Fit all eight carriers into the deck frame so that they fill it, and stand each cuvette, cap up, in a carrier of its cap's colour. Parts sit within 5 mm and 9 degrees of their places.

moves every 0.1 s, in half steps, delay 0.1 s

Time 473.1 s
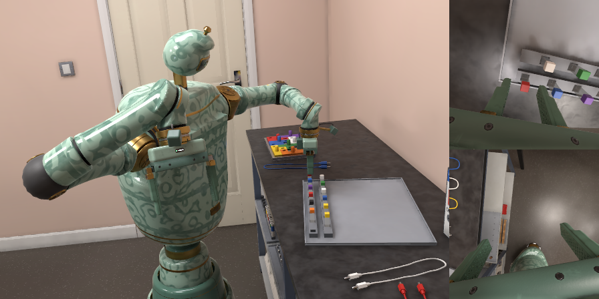C519 R472604465511595472407500464110e402583470 L564662632500600500486500401043e547604701

L500528500
L500514500498500499460
L500504500498500499460
L499500502500500500460
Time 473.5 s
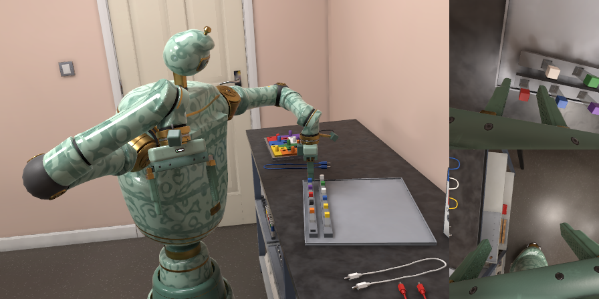C519 R472604465511595472407500464110e402583470 L564666632500600500485500401013e547605701

L499498502500500500487
L500496500
L500478500
L500456503
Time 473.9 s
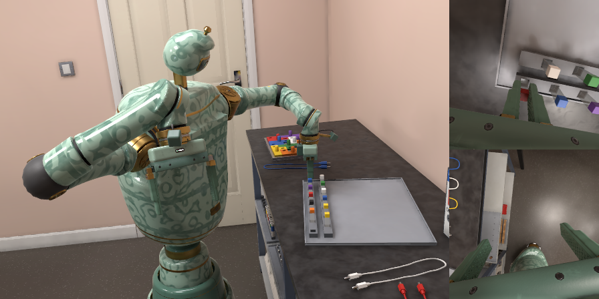C519 R472604465511595472407500464110e402583470 L564664632500600500485500401012e547604701

L499432513
L499418528
L500432567
L500460603502498501500
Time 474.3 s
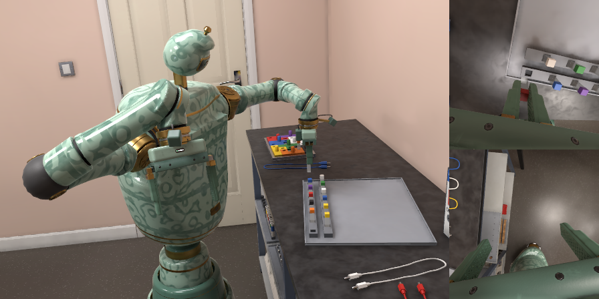C519 R472604465511595472407500464110e402583470 L565650638501600500485500401012e541598707

L499482629
L499494632500496500500e378450564
L498498633e380464550
L495500634500496500500e386474536
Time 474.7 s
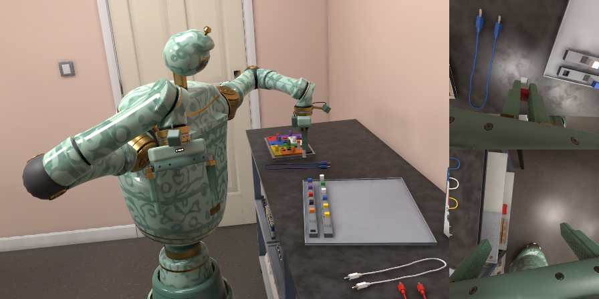C519 R472604465511595472407500464110e402583470 L564648665500600499488499401012e517587720

L491500635e394478525
L490500637503496500500e405488515
L488500633501496498500e416498509
L484500632501496498500e428502504
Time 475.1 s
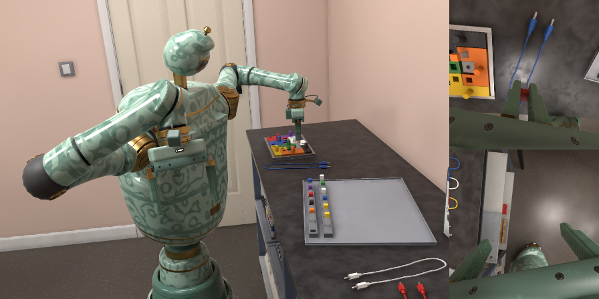C519 R472604465511595472407500464110e402583470 L561648694500600499490499400012e496584724

L480500633503494500500e435506502
L477498633503494500500e448508499
L474498631503494500500e456514499
L471500631503494500500e464516498
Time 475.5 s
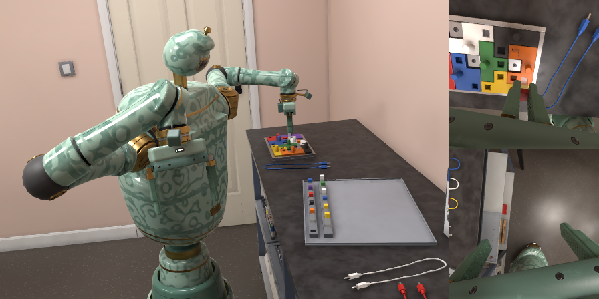C519 R472604465511595472407500464110e402583470 L556648721500600499494499400012e484586724

L467500633503494500500e474518499
L465500631503492500500e484518500
L465498626503492500500e494518500
L466498619503492500500
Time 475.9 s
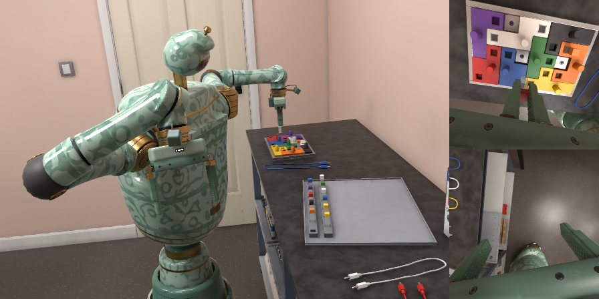C519 R472604465511595472407500464110e402583470 L547648748500600499500499400012e480590724

L472500603503494500500
L476504585503496500500
L484510558504496501500
L491514535
